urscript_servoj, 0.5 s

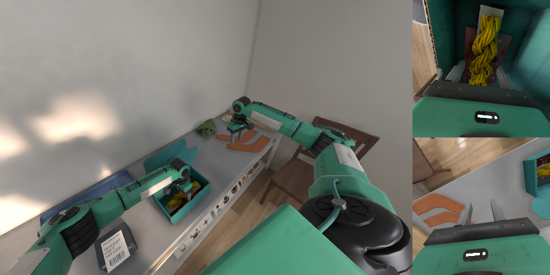R joints 52 67 -48 91 76 -96 18, 572 -520 253, 0 0 -100, 0 100 0, 44. L joints 64 -8 -95 61 68 -77 -4, 551 -167 46, 0 0 -100, 97 23 0, 76. Torso joints 741. Base. Camera 129 -49 764, 67 -41 -62, -53 -85 0
servoj([0.9130, 1.1708, -0.8403, 1.5890, 1.3315, -1.6842, 0.3121]) # right
rq_move(153) # right
servoj([1.1221, -0.1435, -1.6625, 1.0591, 1.1889, -1.3355, -0.0708]) # left
rq_move(79) # left
set_torso([0.741])
set_base([0.000, 0.000, 0.0000])

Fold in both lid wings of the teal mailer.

servoj([0.9070, 1.1476, -0.8435, 1.6396, 1.3608, -1.6840, 0.1601]) # right
servoj([1.1716, -0.0771, -1.6210, 1.2258, 1.1965, -1.3980, 0.0029]) # left
set_base([0.000, 0.000, 0.0003])
